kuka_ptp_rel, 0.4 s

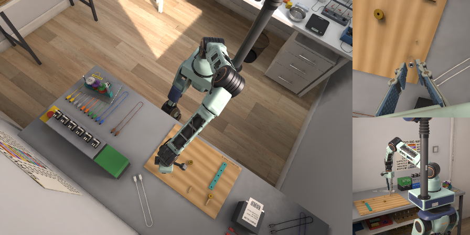R joints -36 55 -35 84 37 52 49, 588 128 88, 0 0 -100, 86 50 0, 26. Torso joints 404. Base. Camera 781 187 1173, -39 -14 -91, -56 82 11

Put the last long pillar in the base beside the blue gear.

PTP_REL {A1 0.02, A2 0.11, A3 0.07, A4 0.00, A5 0.04, A6 -0.11, A7 0.01}
GRIP(9.5)
